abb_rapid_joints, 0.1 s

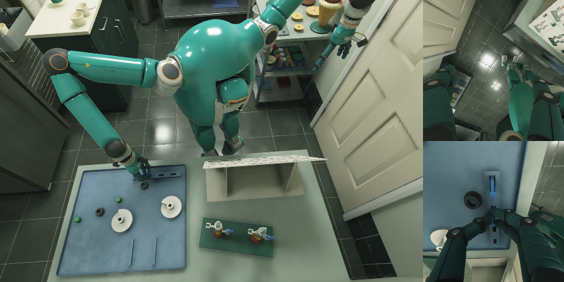R joints 70 134 -112 132 101 -37 -152, 152 -481 53, 9 15 -98, -87 49 0, 0, tips 0 -10 145, 12 6 146, -12 8 147. L joints 9 132 20 115 -44 88 -56, 300 321 360, 0 0 -100, 0 -100 0, 126, tips 0 75 145, 12 -74 147, -12 -74 147. Torso joints 484. Base. Camera 636 -428 939, -44 26 -86, 56 83 -3
T_ROB_R: MoveAbsJ [70.0,133.7,-111.6,131.5,100.6,-37.5,-151.9], vmax, fine, tool0;
T_ROB_R: g_MoveTo 0.2;
T_ROB_R: Set_thumb [0.0,-10.1,144.6];
T_ROB_R: Set_index [11.5,6.3,145.6];
T_ROB_R: Set_middle [-11.5,8.1,146.6];
T_ROB_L: MoveAbsJ [9.4,132.3,20.4,115.2,-43.5,87.9,-55.5], vmax, fine, tool0;
T_ROB_L: g_MoveTo 126.1;
T_ROB_L: Set_thumb [0.0,75.1,145.5];
T_ROB_L: Set_index [11.5,-74.1,146.5];
T_ROB_L: Set_middle [-11.5,-74.1,146.5];
Set_torso [483.7];
Set_base [0.0,0.0,0.0];

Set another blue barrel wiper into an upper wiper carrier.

T_ROB_R: MoveAbsJ [70.2,135.1,-110.3,132.1,101.6,-39.0,-152.5], vmax, fine, tool0;
T_ROB_R: g_MoveTo 0.0;
T_ROB_R: Set_thumb [0.0,0.0,140.0];
T_ROB_R: Set_index [11.5,-0.7,142.6];
T_ROB_R: Set_middle [-11.5,-1.4,142.6];
T_ROB_L: MoveAbsJ [9.5,132.2,20.4,115.2,-43.6,87.9,-55.5], vmax, fine, tool0;
Set_base [0.1,0.0,0.0];
